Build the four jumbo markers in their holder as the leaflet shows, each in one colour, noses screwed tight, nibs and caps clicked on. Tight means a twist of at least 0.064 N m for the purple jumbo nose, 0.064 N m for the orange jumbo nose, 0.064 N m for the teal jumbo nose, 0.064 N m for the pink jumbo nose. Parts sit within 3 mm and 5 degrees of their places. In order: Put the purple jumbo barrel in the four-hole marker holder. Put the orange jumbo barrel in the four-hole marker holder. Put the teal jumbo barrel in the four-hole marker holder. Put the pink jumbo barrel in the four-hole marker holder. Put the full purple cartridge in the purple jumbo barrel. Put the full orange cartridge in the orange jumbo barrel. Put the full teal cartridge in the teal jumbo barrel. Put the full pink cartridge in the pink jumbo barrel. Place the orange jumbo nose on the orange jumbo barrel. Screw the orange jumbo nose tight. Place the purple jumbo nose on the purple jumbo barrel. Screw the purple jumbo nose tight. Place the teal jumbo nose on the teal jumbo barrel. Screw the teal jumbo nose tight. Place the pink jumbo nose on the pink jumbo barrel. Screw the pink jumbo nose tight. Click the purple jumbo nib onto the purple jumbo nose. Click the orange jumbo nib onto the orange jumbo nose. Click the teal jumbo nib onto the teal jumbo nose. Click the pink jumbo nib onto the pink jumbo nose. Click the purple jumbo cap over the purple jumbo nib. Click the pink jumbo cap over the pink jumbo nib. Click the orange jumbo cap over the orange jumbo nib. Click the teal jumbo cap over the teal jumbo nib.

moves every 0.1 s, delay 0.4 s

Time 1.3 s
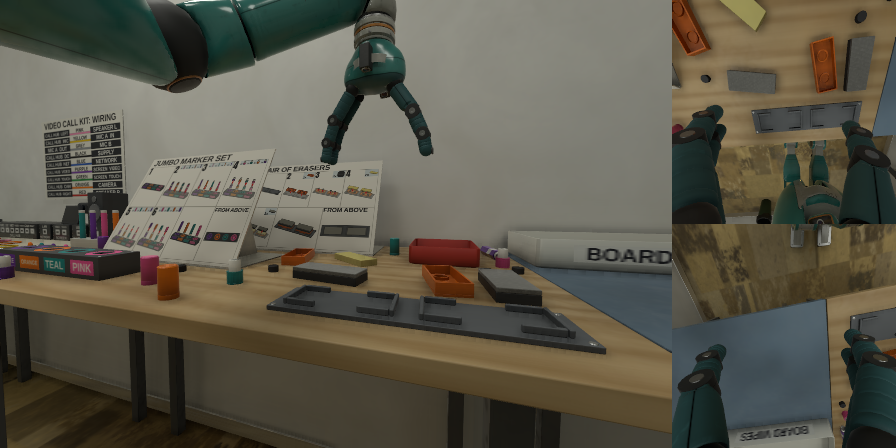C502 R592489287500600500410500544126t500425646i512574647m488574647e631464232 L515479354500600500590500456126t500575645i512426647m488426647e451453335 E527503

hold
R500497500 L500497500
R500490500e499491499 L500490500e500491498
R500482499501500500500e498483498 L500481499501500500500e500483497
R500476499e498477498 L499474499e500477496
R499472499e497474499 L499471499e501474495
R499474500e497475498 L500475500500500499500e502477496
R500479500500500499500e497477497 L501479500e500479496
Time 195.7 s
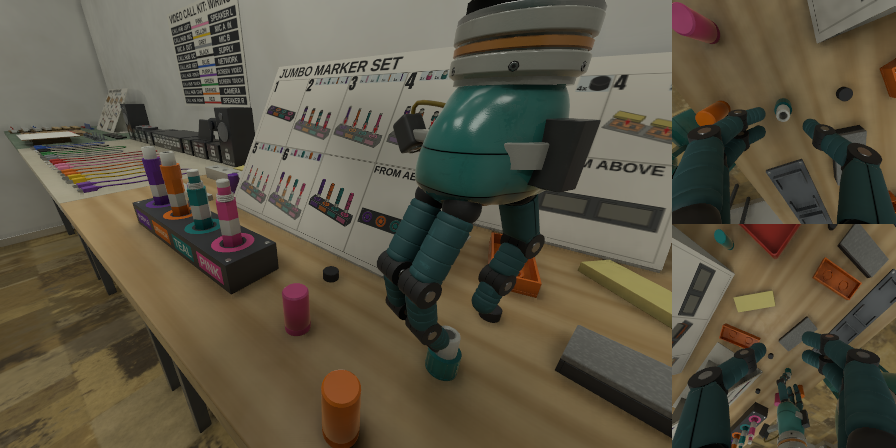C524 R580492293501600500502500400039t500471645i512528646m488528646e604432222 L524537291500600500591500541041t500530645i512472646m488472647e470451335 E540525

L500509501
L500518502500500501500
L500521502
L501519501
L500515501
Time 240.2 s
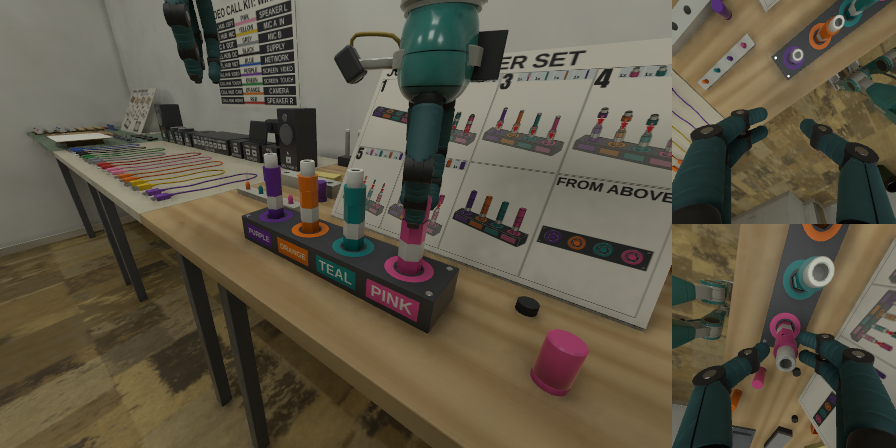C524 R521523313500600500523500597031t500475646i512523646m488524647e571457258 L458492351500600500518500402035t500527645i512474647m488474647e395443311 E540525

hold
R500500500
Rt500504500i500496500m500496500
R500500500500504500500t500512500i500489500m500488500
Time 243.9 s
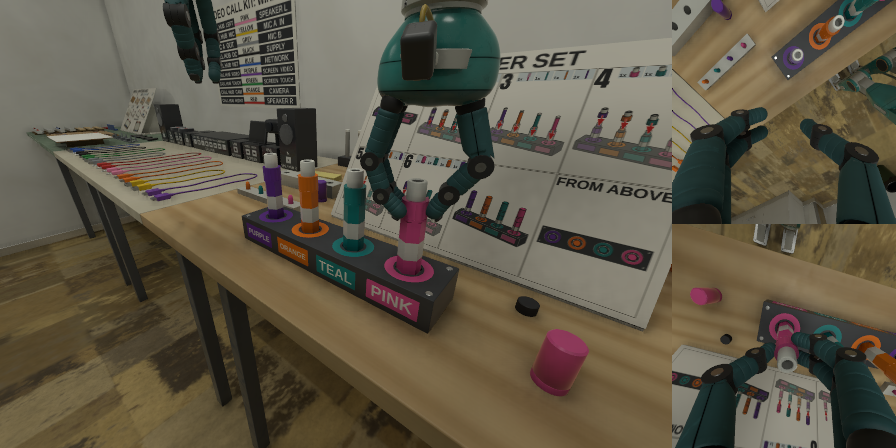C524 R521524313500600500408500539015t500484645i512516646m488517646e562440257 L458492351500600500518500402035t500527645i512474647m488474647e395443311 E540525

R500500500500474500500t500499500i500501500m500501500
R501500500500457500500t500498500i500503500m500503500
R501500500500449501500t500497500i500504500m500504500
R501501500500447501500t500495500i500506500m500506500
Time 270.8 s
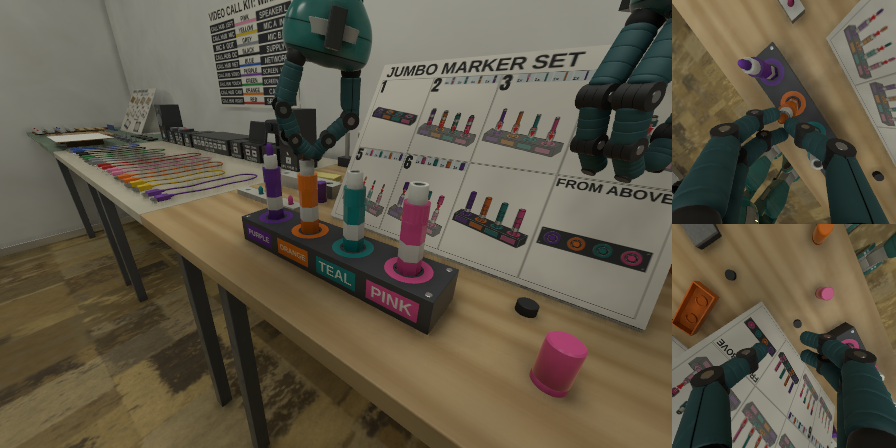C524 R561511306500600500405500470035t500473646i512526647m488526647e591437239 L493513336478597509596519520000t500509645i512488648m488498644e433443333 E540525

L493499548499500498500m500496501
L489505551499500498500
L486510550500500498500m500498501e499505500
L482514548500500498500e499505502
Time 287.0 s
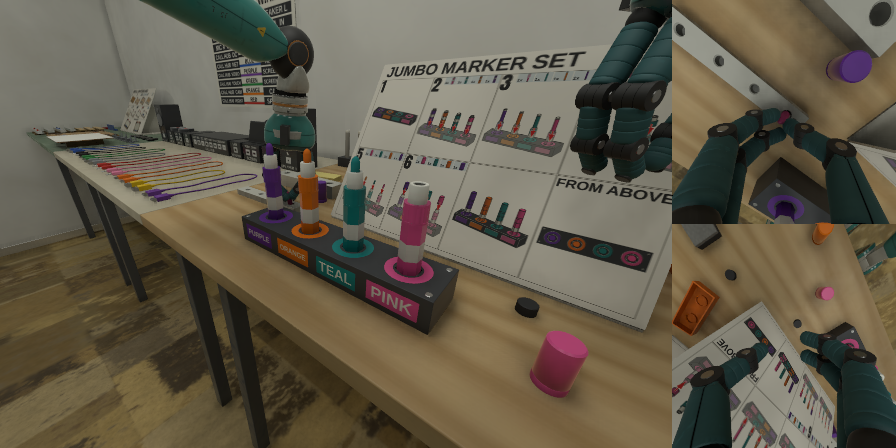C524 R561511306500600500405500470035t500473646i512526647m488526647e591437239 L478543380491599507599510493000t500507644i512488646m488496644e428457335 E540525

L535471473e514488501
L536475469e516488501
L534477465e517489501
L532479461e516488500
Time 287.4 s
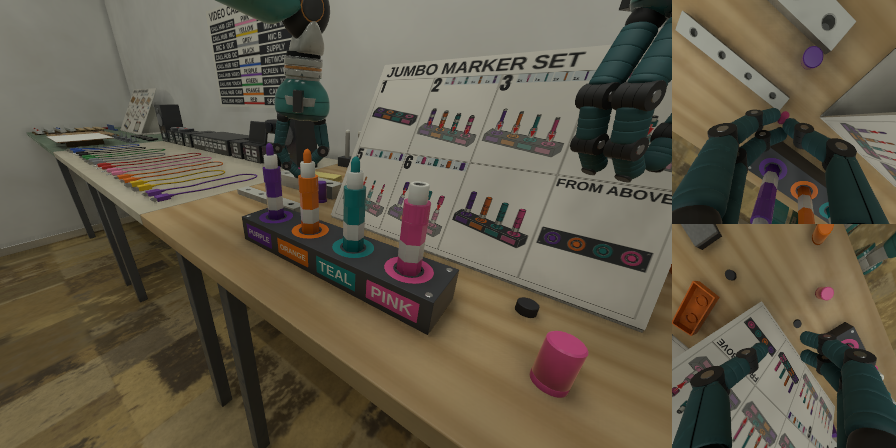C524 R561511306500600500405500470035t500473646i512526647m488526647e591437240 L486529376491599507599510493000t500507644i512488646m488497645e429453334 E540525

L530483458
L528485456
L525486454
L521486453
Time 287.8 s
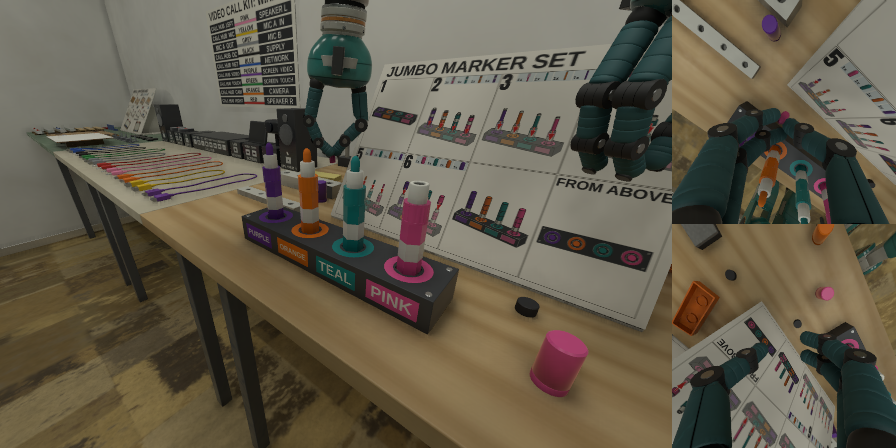C524 R561511306500600500405500470035t500473646i512526647m488526647e591437240 L502518361491599507599510493000t500507644i512488646m488497645e436447335 E540525

L518487453
L515490451e519488497
L512492449
L508496454
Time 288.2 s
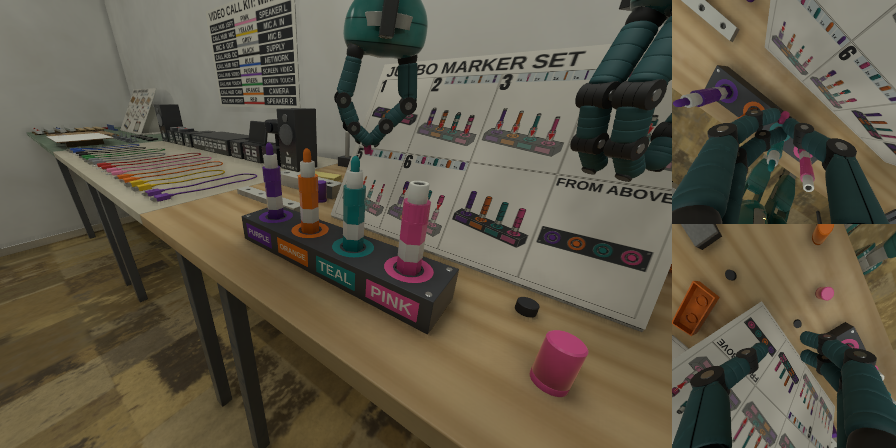C524 R561511306500600500405500470035t500473646i512526647m488526647e591437240 L513511341491599508599510493000t500507644i512488646m488497645e444444335 E540525

L505501464
L503506477
L502507489
L500507497
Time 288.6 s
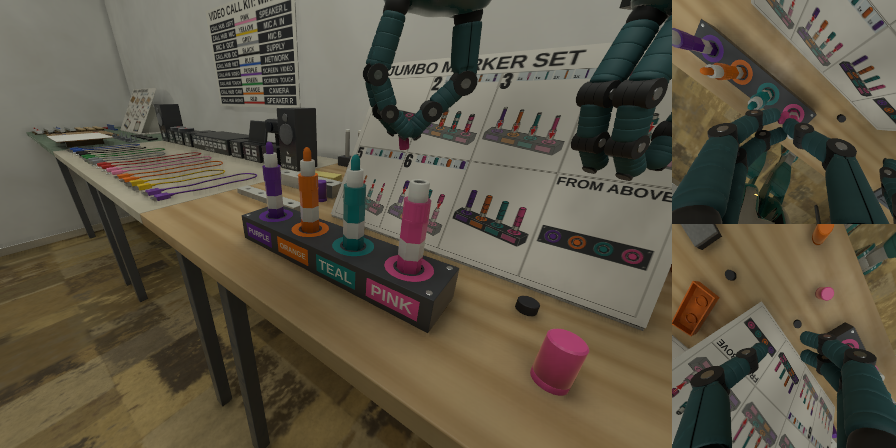C524 R561511306500600500405500470035t500473646i512526647m488526647e591437240 L520506320491599508599510493000t500507644i512488646m488497645e452439334 E540525

L499506500
L500504500
L500502500
hold
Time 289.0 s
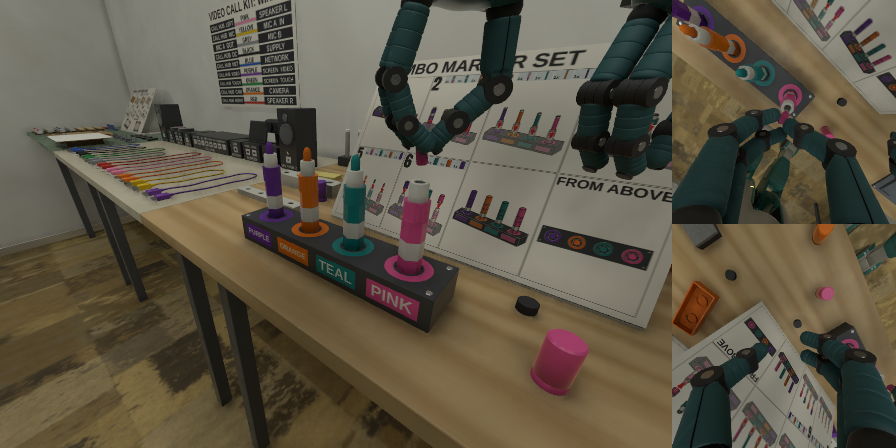C524 R561511306500600500405500470035t500473646i512526647m488526647e592437240 L521508311491599507599510493000t500507644i512488646m488497645e457438334 E540525

hold
hold
hold
L501501501501500502500
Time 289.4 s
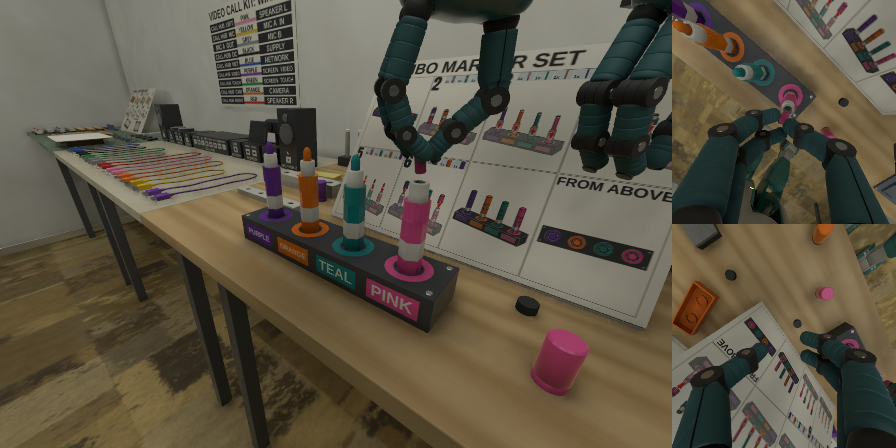C524 R561511306500600500405500470035t500473646i512526647m488526647e592437240 L521510311491599507599510493000t500507644i512488646m488497645e458439334 E540525

L503502501504500506500
L505502501505500508500
L505503501505500507500
L502504501503500505500
L500504501
L500505501
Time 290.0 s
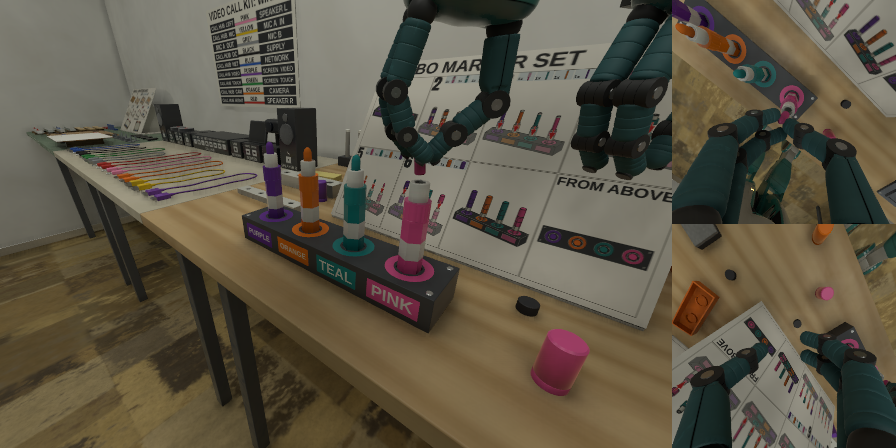C524 R561511306500600500405500470035t500473646i512526647m488526647e592437240 L521510312487599509599514493000t500507644i512488646m488497645e461439333 E540525

L500506500
L500505500
L500499500t500496499i500509497
hold
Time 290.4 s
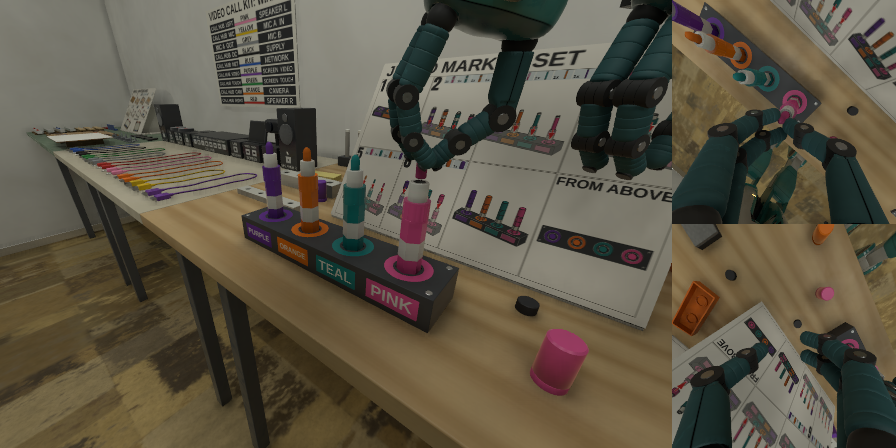C524 R561511306500600500405500470035t500473646i512526647m488526647e591437240 L522512312479597514597522494000t500507644i512488646m488497645e467439333 E540525

hold
hold
hold
L500501500t500494497m500502499
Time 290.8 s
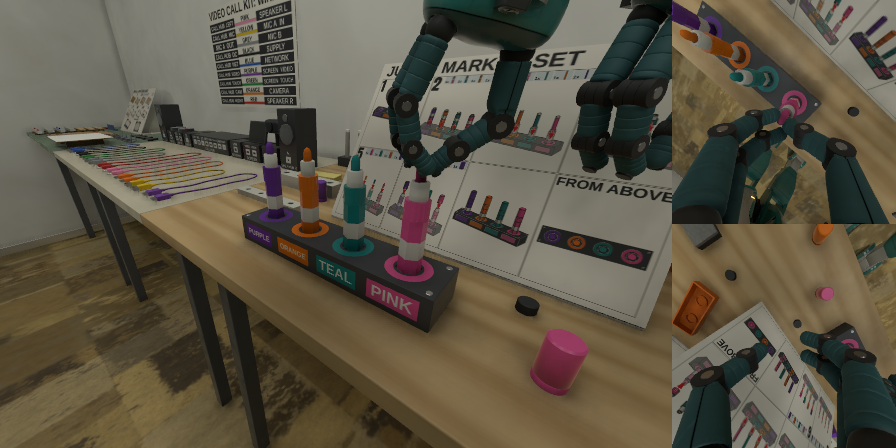C524 R561511306500600500405500470035t500473646i512526647m488526647e592437240 L522513312479597514597522494000t500507644i512488646m488497645e467440333 E540525

hold
L500498500
L500497500
hold
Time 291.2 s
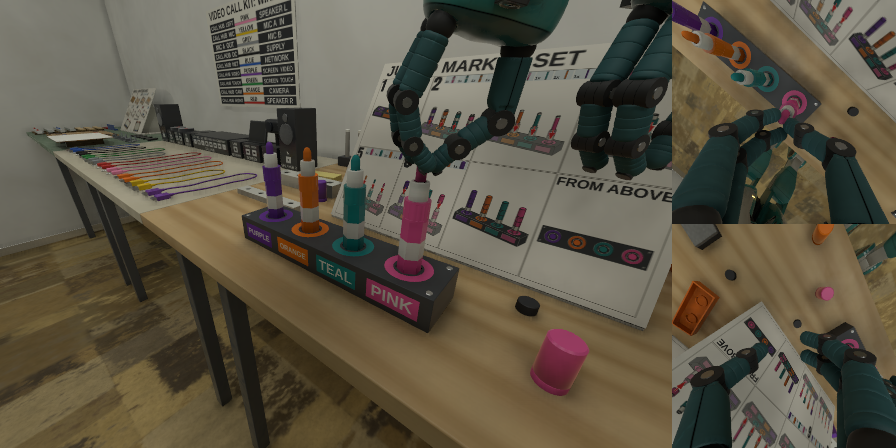C524 R561511306500600500405500470035t500473646i512526647m488526647e592437240 L522512312479597514597522494000t500508645i512489646m488497645e467440333 E540525

L500499500
hold
hold
hold
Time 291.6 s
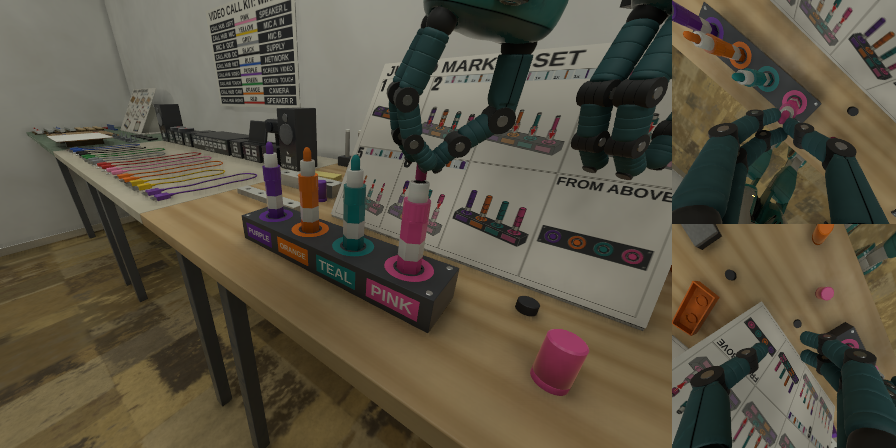C524 R561511306500600500405500470035t500473646i512526647m488526647e592437240 L522512312479597514597522494000t500507645i512489646m488497644e467440333 E540525

hold
L500501499498500503500
L500502498496500505500
L500503498
L500503500499500501500
L500504500
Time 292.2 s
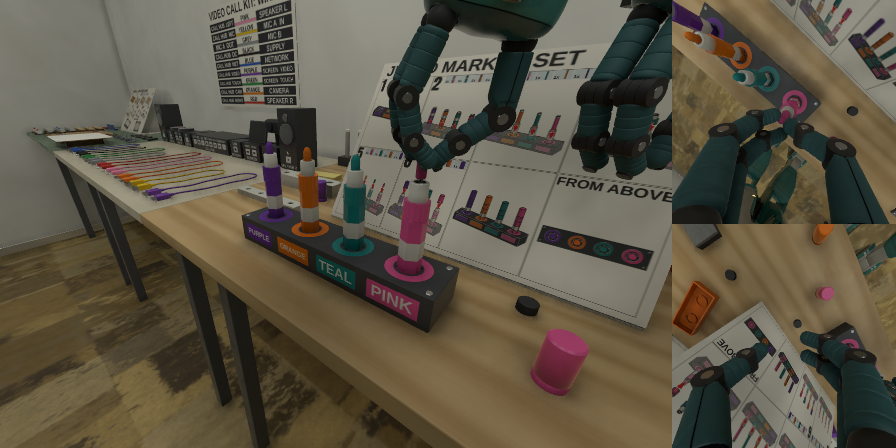C524 R561511306500600500405500470035t500473646i512526647m488526647e592437240 L522512312479597513597522494000t500507645i512489646m488497644e467440333 E540525

L500504500
hold
hold
L500500500
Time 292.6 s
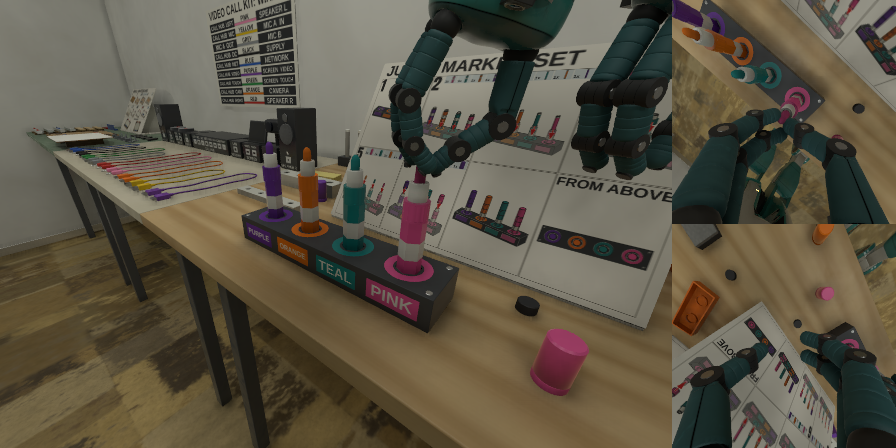C524 R561511306500600500405500470035t500473646i512526647m488526647e592437240 L522513312475596510596526493000t500507645i512489646m488497644e469441333 E540525

L500501500t500490496i500513494m500505498
L500503501t500489495i500514493m500506497
L500504501i500514494
L500504500t500489495
L500504500
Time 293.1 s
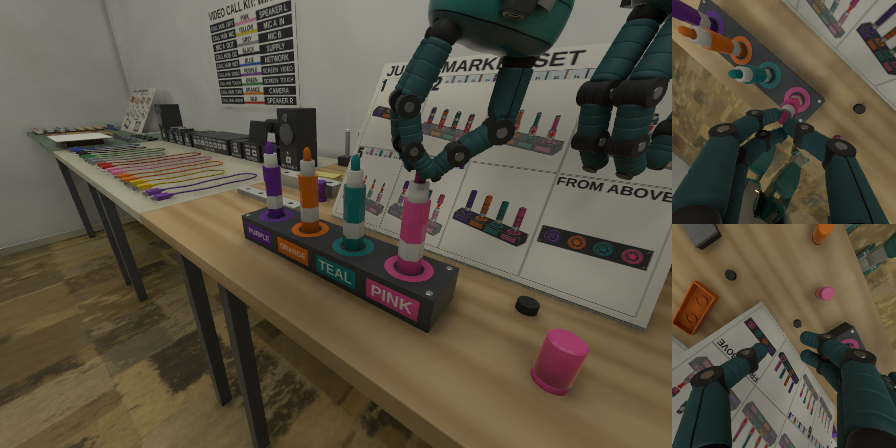C524 R561511306500600500405500470035t500473646i512526647m488526647e592437240 L522514311475596510596526493000t500507645i512489646m488497644e469441333 E540525

L500504500
hold
hold
Lt500493497i500510496m500503499
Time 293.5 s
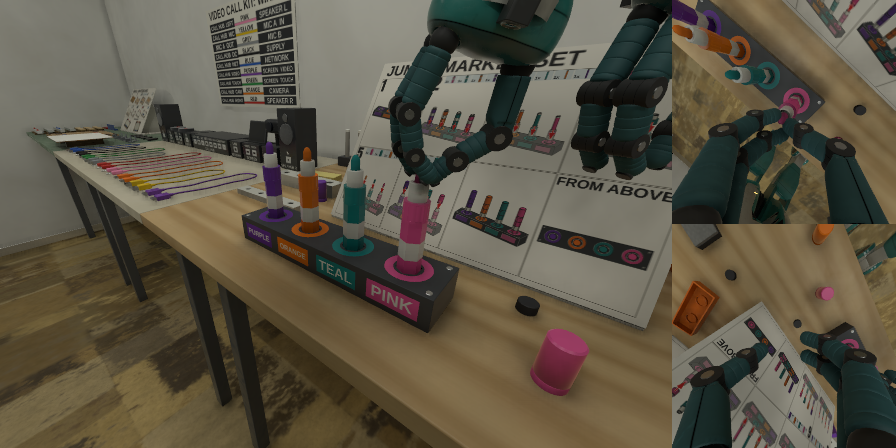C524 R561511306500600500405500470035t500473646i512526647m488526647e592437240 L522515312475596510596526493000t500507645i512489646m488499644e469442333 E540525

L499501500t500498499i500503499m500501500
L499495500t500501500i500499500m500499500
L500489501t500502500i500498500m500498500
L499486504499501499500t500503500i500497500m500496500
L497486510t500505500i500496500m500494500
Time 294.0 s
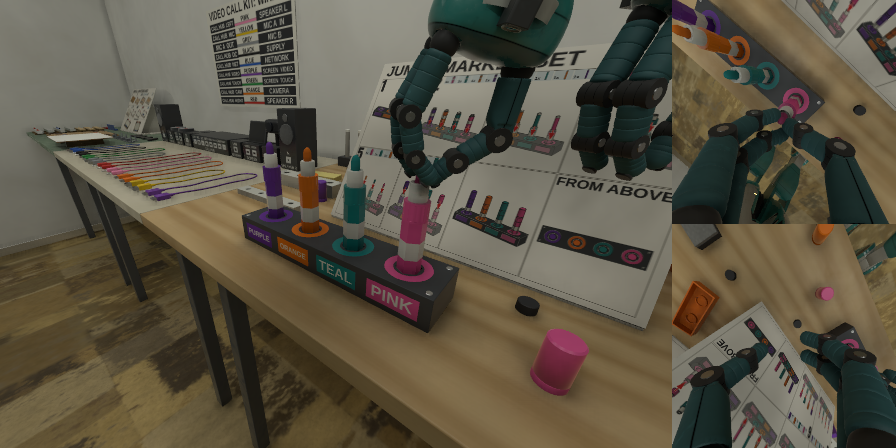C524 R561511306500600500405500470035t500473646i512526647m488526647e592437240 L522515312475596510596526493000t500507645i512488646m488498644e470442333 E540525

L491486526499502498500t500514500i500488500m500484501
L486487543498503497500t500519500i500483500m500478502
L481490551497504497500i500488500m500481502
L480493551498504497500t500509500i500495500e466500502
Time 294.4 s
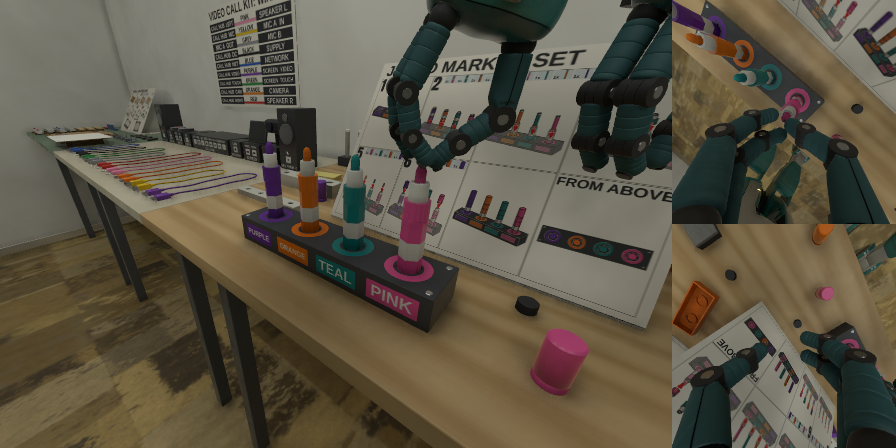C524 R561511306500600500405500470035t500473646i512526647m488526647e591437240 L522511313476597510596525492002t500510645i512486646m488496644e468441333 E540525

L480496552498504497500m500494501
L481497553498504497500
L481500551498503497500
L482502549499503496500
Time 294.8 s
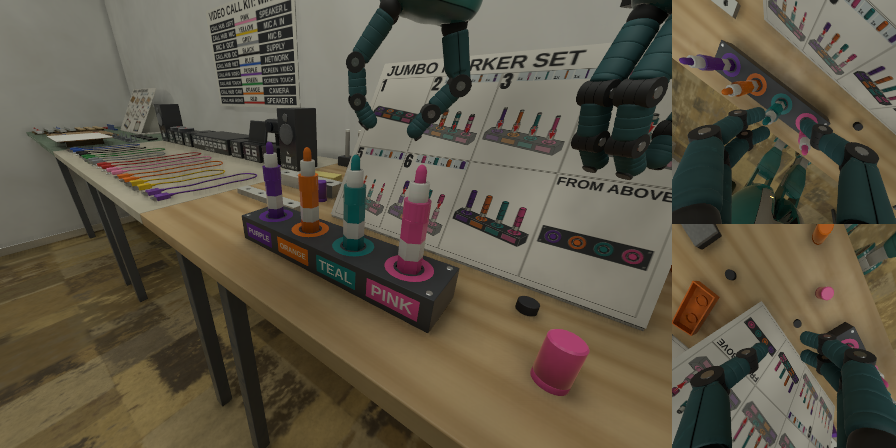C524 R561511306500600500405500470035t500473646i512526647m488526647e592437239 L515506331480598507597521487038t500528645i512471647m488475646e455441334 E540525

L482503548499504496500
L482505549499504497500
L482511550499504497500e498508502
L482517549499504496500e501510503
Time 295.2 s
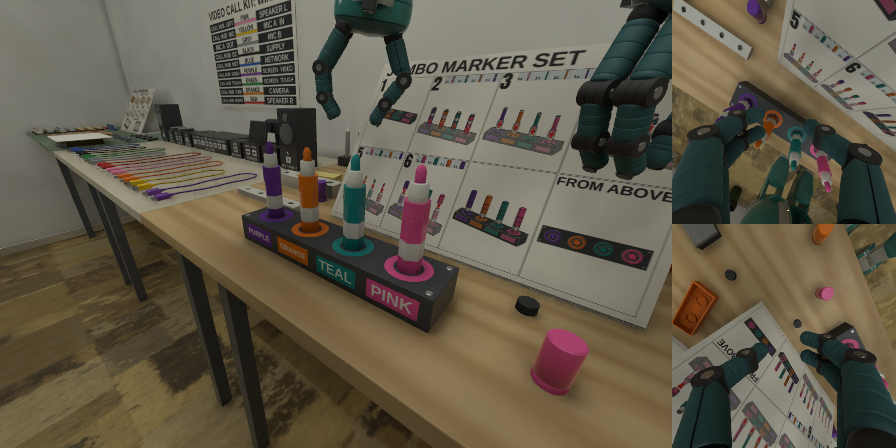C524 R561511306500600500405500470035t500473646i512526647m488526647e592437240 L507505354485599505597515481042t500530645i512471647m488471647e443442335 E540525

L483524546499504496500e504515504
L486530542499504496500e509519505
L491538533499504496500e511522505
L495544524499504497500
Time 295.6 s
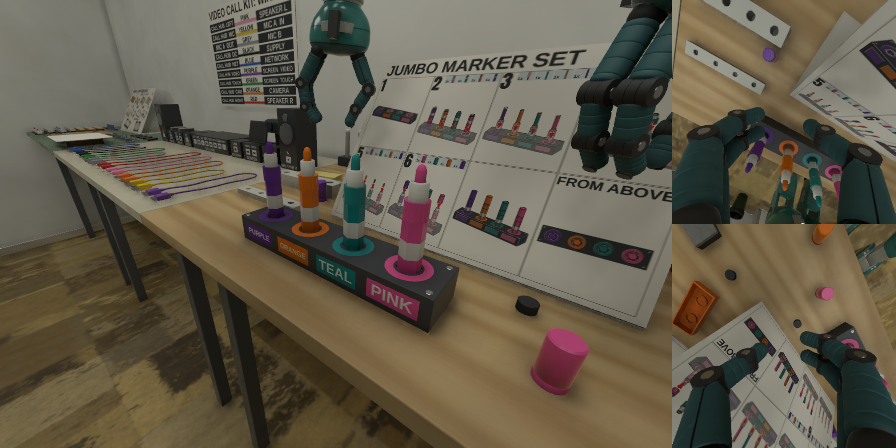C524 R561511306500600500405500470035t500473646i512526647m488526647e592437240 L499508376491600503596509475042t500530645i512471647m488471647e440446335 E540525

L498541514499504497500
L500534506
L501521501500501499500
L501511499
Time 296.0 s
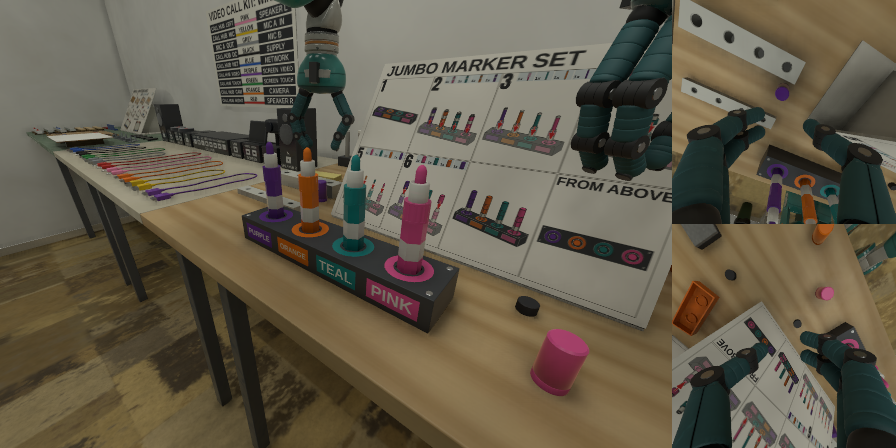C524 R561511306500600500405500470035t500473646i512526647m488526647e592437240 L493523392497600500595503469042t500530645i512471647m488471647e444454337 E540525

L500505500501500499500
hold
hold
hold
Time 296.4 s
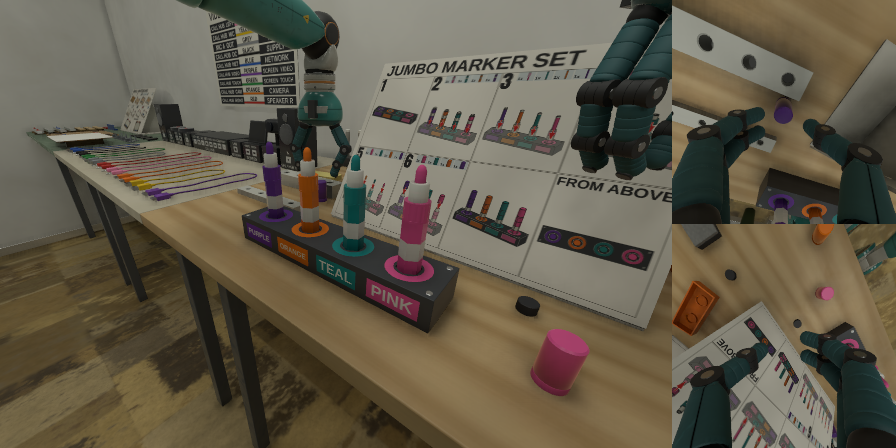C524 R561511306500600500405500470035t500473646i512526647m488526647e592437240 L493535395499600499594500466042t500530645i512471647m488471647e447462339 E540525

hold
L500509500
L500517500
L500516500
L500509500
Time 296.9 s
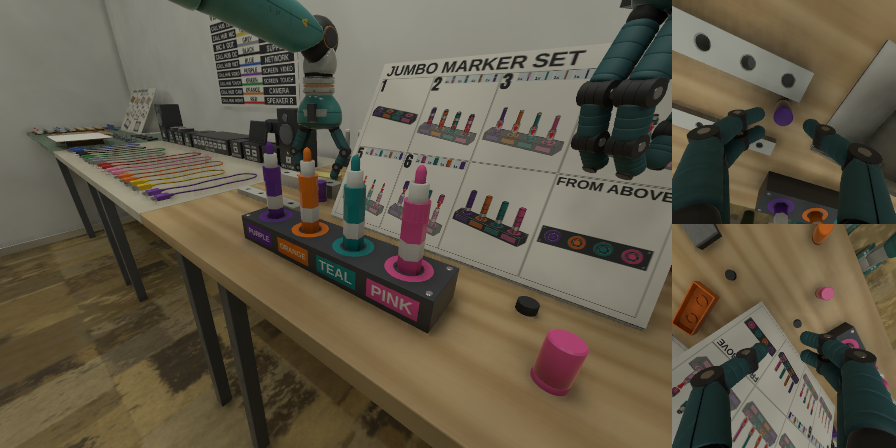C524 R561511306500600500405500470035t500473646i512526647m488526647e592437240 L493536395500600500594500466042t500530645i512471647m488471647e446463339 E540525

L500504500
hold
hold
hold
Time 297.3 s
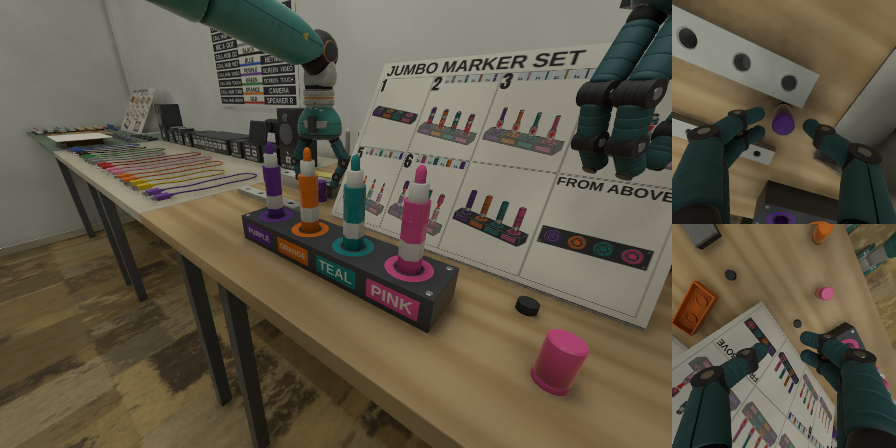C524 R561511306500600500405500470035t500473646i512526647m488526647e592437240 L493542395500600500594500466042t500530645i512471647m488471647e447465339 E540525

hold
Lt500492500i500508500m500509500
Lt500489500i500512500m500512500
Lt500489500i500512500m500512500
Lt500489500i500512500m500512500
Lt500498499i500502499m500502499
Lt500493497i500506497m500505497
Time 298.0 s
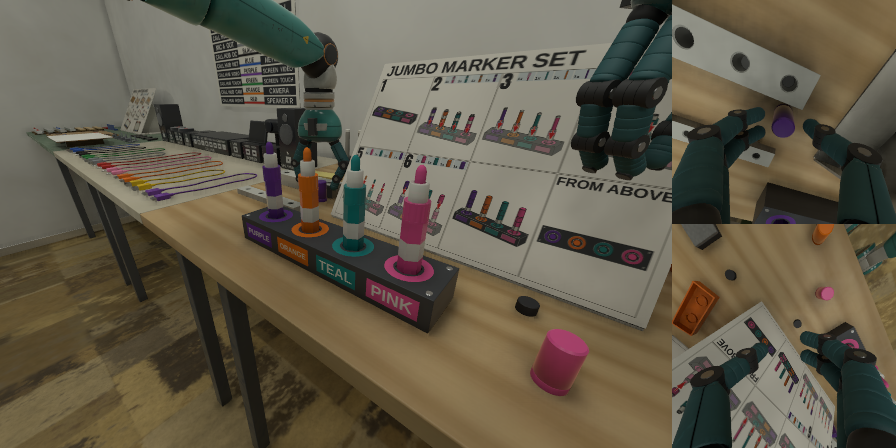C524 R561511306500600500405500470035t500473646i512526647m488526647e592437240 L493543395500600500594500466039t500528645i512473647m488473647e447466339 E540525

Lt500486494i500510495m500509495
Lt500484493i500512495m500511495
L500498500i500512496
L500493500m500511497
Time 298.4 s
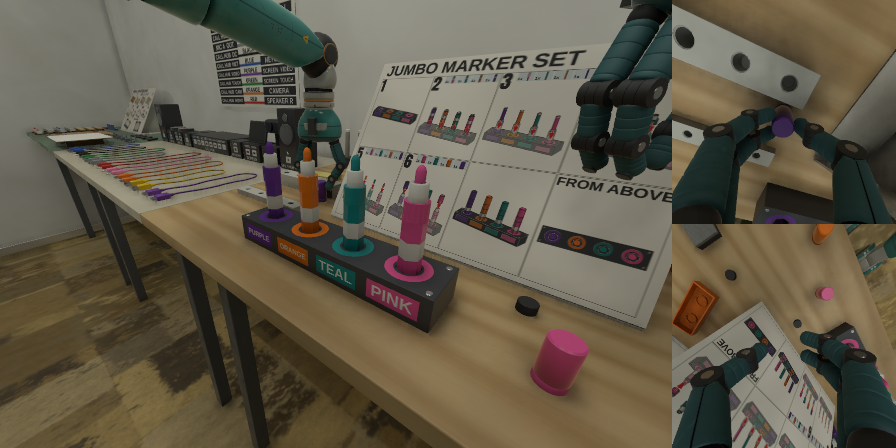C524 R561511306500600500405500470035t500473646i512526647m488526647e592437240 L493542395500600500594500467018t500519646i512483647m488484647e447466339 E540525

L499482498
L498470493t500491497i500509497m500507498
L495463485m500508497
L493462475
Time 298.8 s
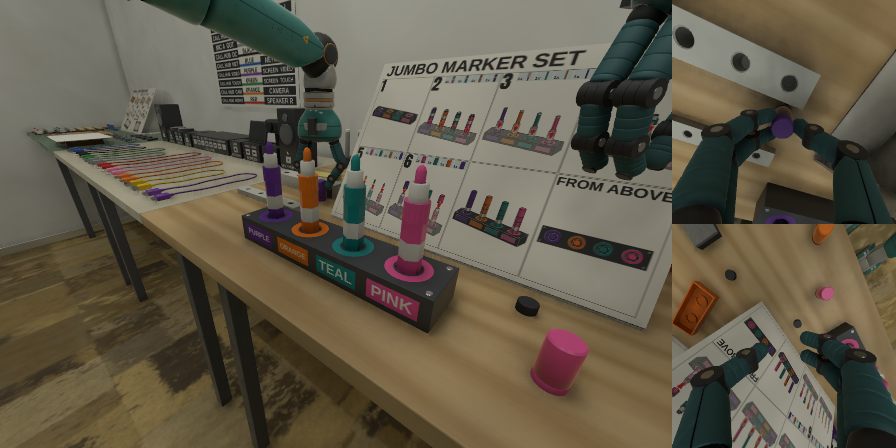C524 R561511306500600500405500470035t500473646i512526647m488526647e592437240 L493542395500600500594500466015t500517644i512484646m488485645e447466339 E540525

L491462470t500489496
L490463468t500487495i500511496m500509497
L488465467t500486494i500512496m500510496e470478488
L487468464t500485494m500511496
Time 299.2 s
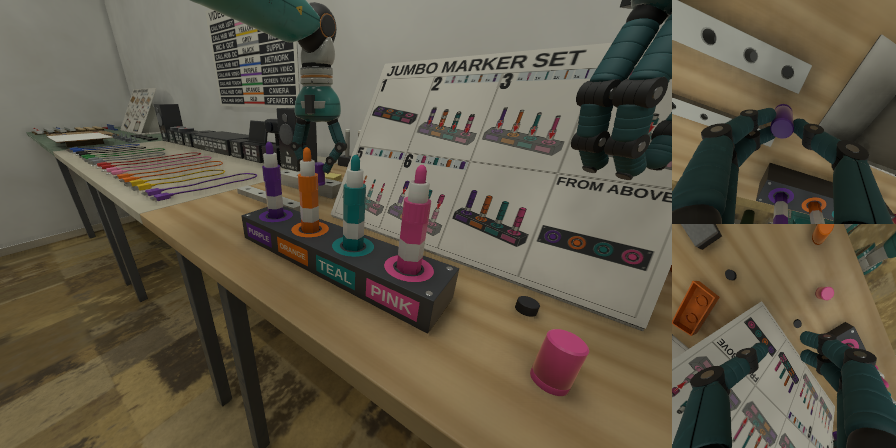C524 R561511306500600500405500470035t500473646i512526647m488526647e591437240 L492531391500600500594500466016t500517645i512483646m488485646e441459338 E540525

L486472461
L487475461i500513495
L488477461
L487481460
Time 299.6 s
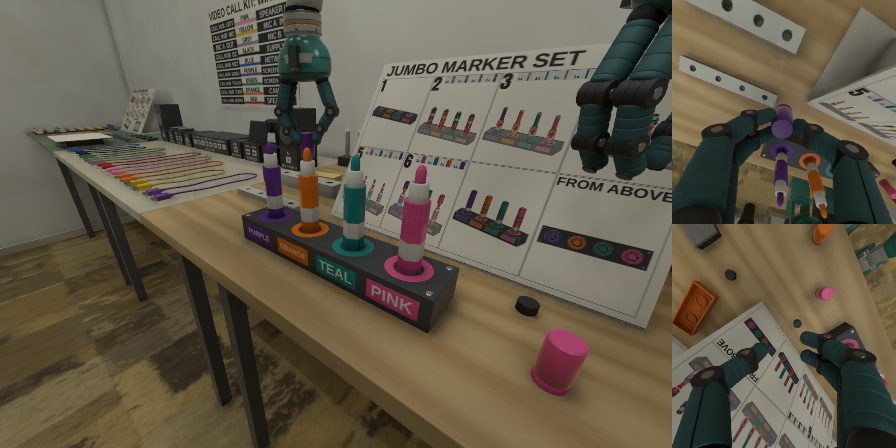C524 R561511306500600500405500470035t500473646i512526647m488526647e592437240 L488514378500600501594500466016t500517645i512484646m488485646e427449333 E540525

L489488467
L493498477
L497505488t500488495i500511496m500509497
L500508496t500491496i500509497m500507497
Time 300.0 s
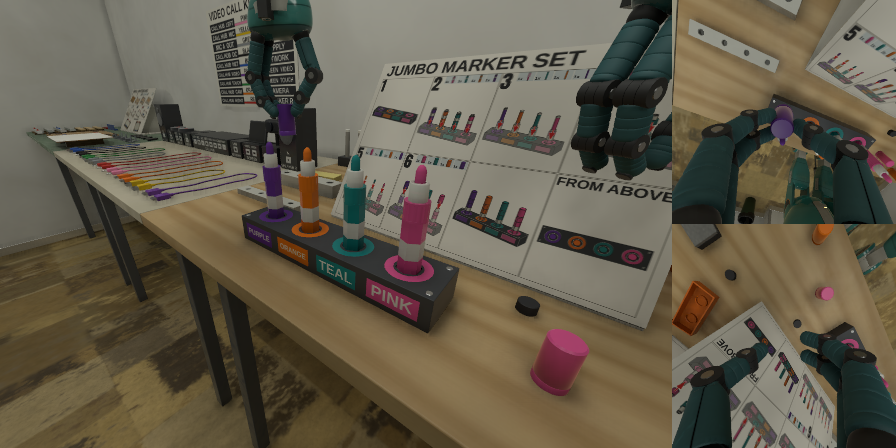C524 R561511306500600500405500470035t500473646i512526647m488526647e592437240 L482503360500600501594500467015t500517644i512484646m488485646e415444327 E540525

L501508499
L500506500
L500504500m500507498
hold
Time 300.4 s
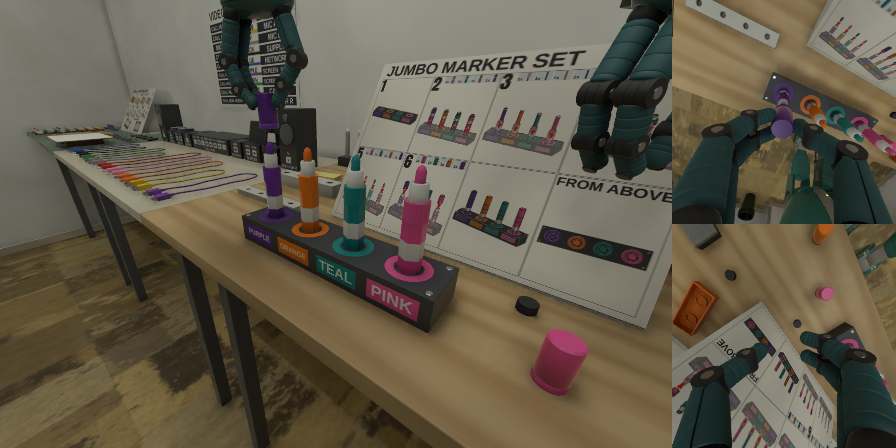C524 R561511306500600500405500470035t500473646i512526647m488526647e592437240 L478501350500600500594500467015t500517644i512484646m488485646e409443323 E540525

hold
hold
hold
hold
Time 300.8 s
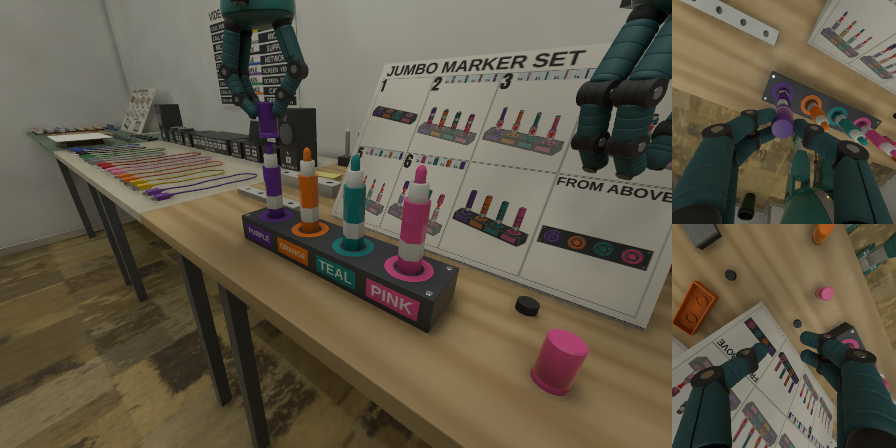C524 R561511306500600500405500470035t500473646i512526647m488526647e592437240 L479504349500600500594500467016t500517644i512484646m488485646e409443323 E540525

L500501500500500501500
L500503499501500502500
L500504498
L499505499501500501500
L499505500501500501500
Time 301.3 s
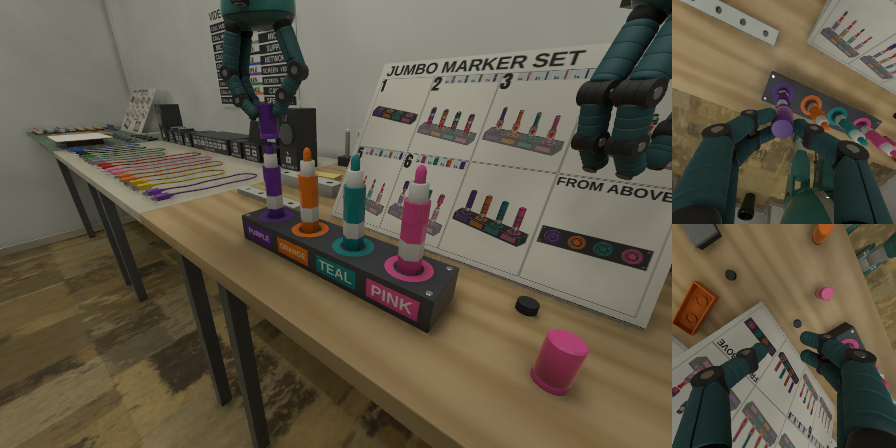C524 R561511306500600500405500470035t500473646i512526647m488526647e592437240 L479504349500600500594500466016t500517644i512484646m488485646e409443323 E540525

L500506499
L500506499
L499505500
L499505501
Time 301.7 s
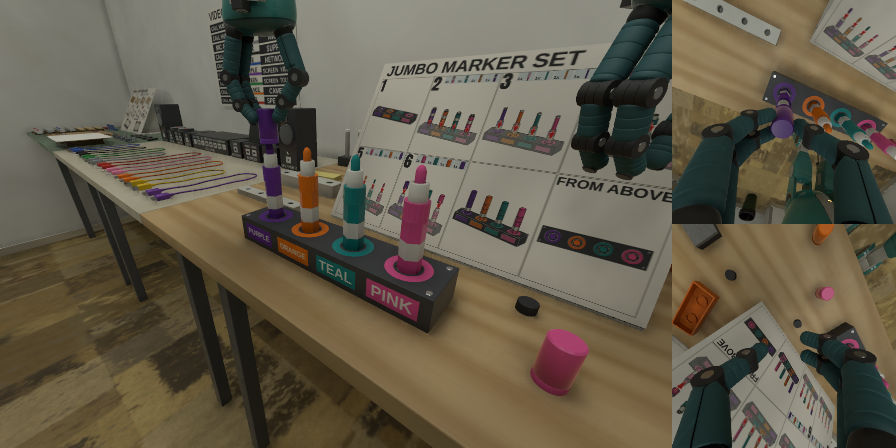C524 R561511306500600500405500470035t500473646i512526647m488526647e592437240 L478506349498600501594503467016t500517644i512484646m488485646e409444324 E540525

L500506501
L500507501
L500506500
L500504500
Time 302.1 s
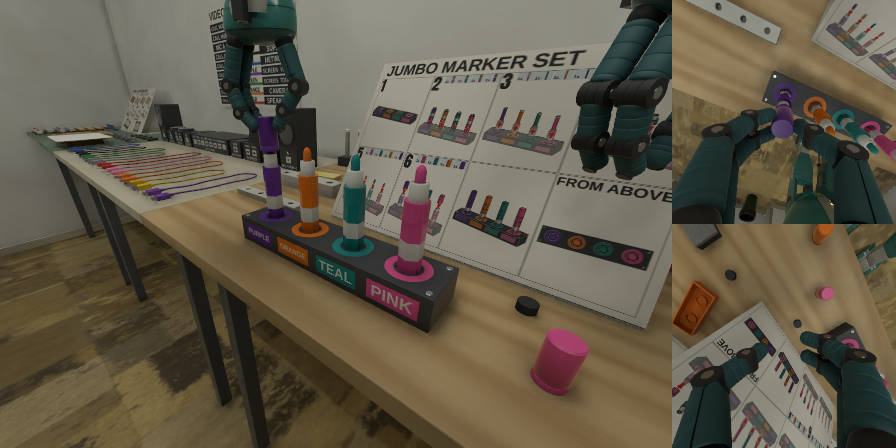C524 R561511306500600500405500470035t500473646i512526647m488526647e592437240 L478508349497600501594503467016t500517644i512484646m488485646e409444324 E540525

L500502500
hold
hold
Lt500489496i500510496m500508497
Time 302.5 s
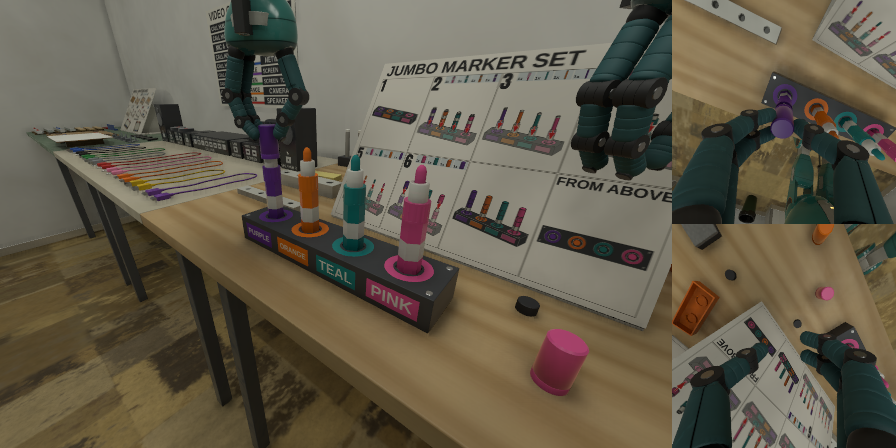C524 R561511306500600500405500470035t500473646i512526647m488526647e592437240 L478511349497600501594503466016t500517644i512484646m488485646e409445324 E540525

L500502500t500487495i500511496m500509497
L500503500
L500504499
L500504499
L500503500
L500503500
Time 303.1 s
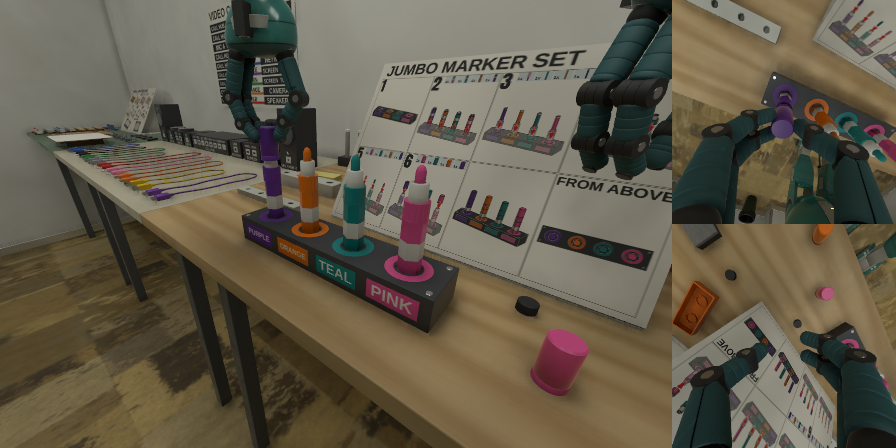C524 R561511306500600500405500470035t500473646i512526647m488526647e592437240 L478511349497600501594503467016t500517644i512484646m488485646e410445324 E540525

L500504500
L500504500
L500505500t500486495i500512496m500510497
L500506500t500484494i500514495m500512496
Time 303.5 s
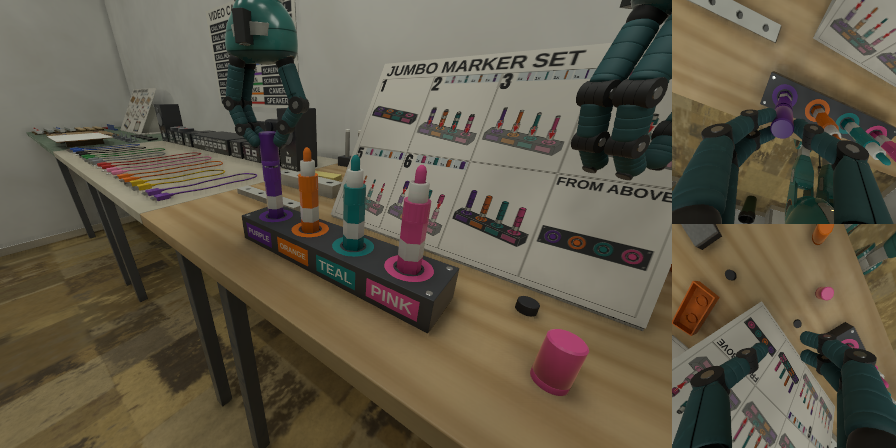C524 R561511306500600500405500470035t500473646i512526647m488526647e592437240 L478513349497600501594503467016t500517644i512484646m488485646e410445324 E540525

L500506500t500483493i500515494m500513495
Lt500482492i500516494m500514495
hold
hold
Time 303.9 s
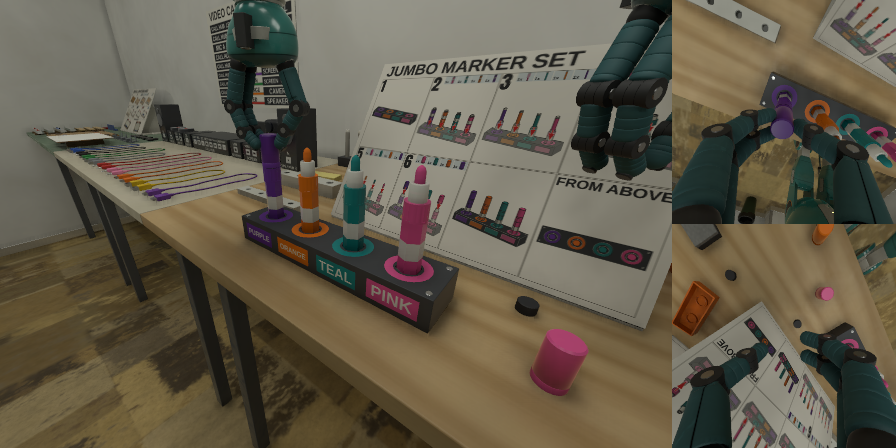C524 R561511306500600500405500470035t500473646i512526647m488526647e592437240 L478514349498600502594503467015t500517644i512484646m488485646e410445324 E540525

R495504496500490500500t500496500i500504500m500503500 L499504500t500491497i500508498m500507498
R490508491500479500500 L499503500t500501500i500501500m500501500
R486513487500469500500i500503500 L499497500t500502500i500499500m500499500
R484517486500463500500t500499500 L499489500t500502500i500497500m500497500
R482519484500461500500 L499474500t500503500i500496500m500496500
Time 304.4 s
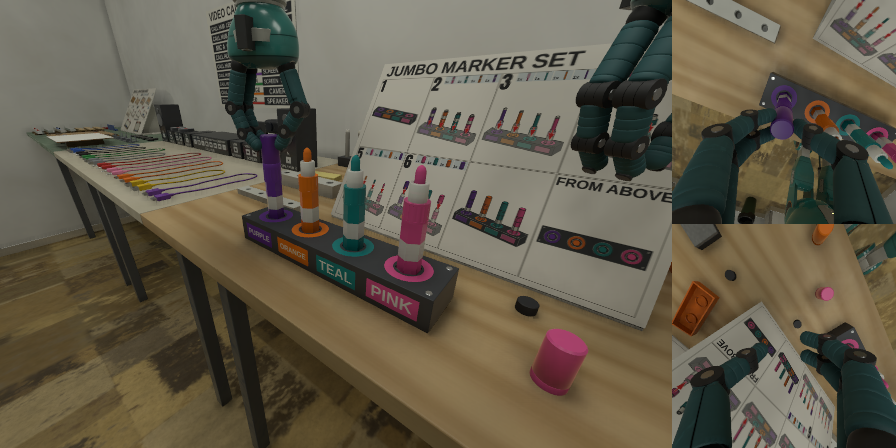C524 R561511306500600500405500470035t500473646i512526647m488526647e592437240 L479514349498600502594503467015t500516644i512484646m488485646e410446325 E540525

R482518482500460500500 L499461500499500499500t500507500i500492500m500491500
R483518482499460500500 L500462500499500498500
R485520484499460500500 L501471500m500494500e501493498
R486522485500460501500 L501481500499500500500t500502500e502493499
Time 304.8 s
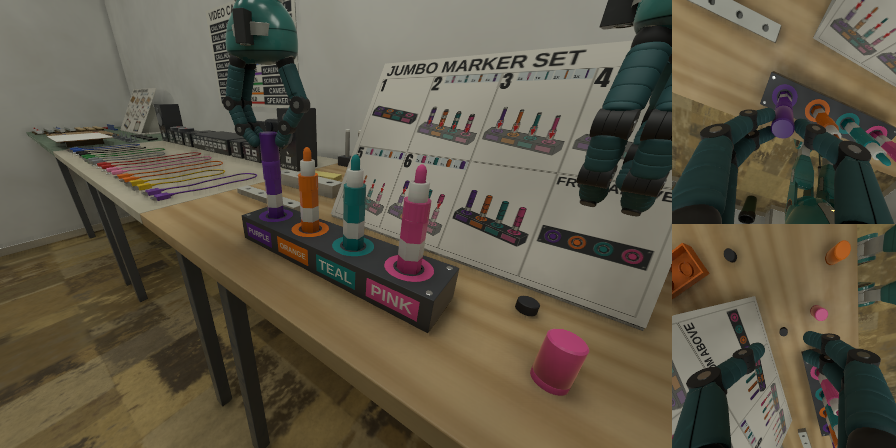C524 R556516301500600500426501433042t500470646i512529647m488529647e594440239 L478512349497600501594503466020t500519645i512482646m488483646e409445324 E540525

R487522487500462501500 L501489500499500500500
R491521491500468500500 L501495500t500501501
R495518494500476500500
R498512498500487500500
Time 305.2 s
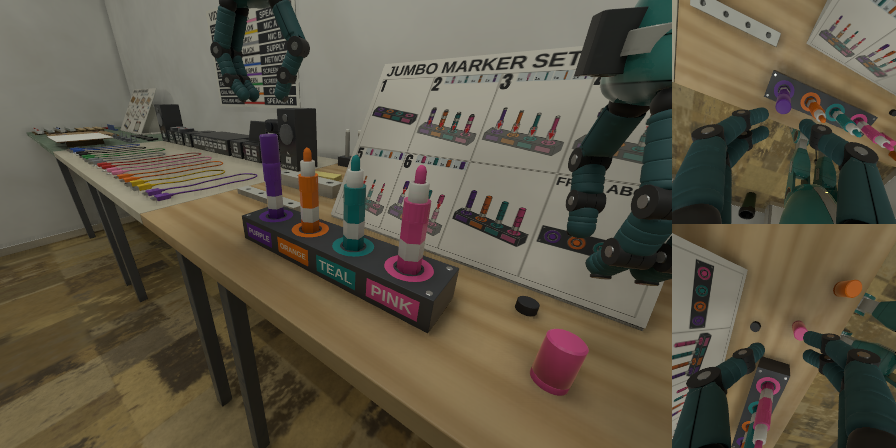C524 R548525293501600500478500402042t500470646i512529647m488529647e595445240 L478497349499600501594501467034t500526645i512475646m488475646e409442323 E540525

R499508500
R500504500e498499502
hold
R500500500
